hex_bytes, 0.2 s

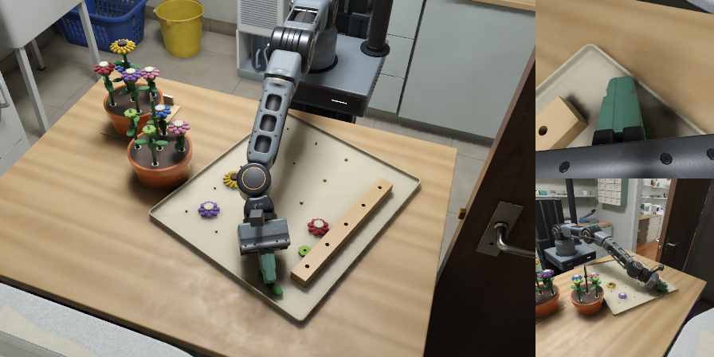R 19 860 584, 17 45 -88, -98 0 -19, 0. Base. Camera 898, 1 71 70, 100 -2 0

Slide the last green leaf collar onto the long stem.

7CB7EE7C17DF7FB801FFF800800800
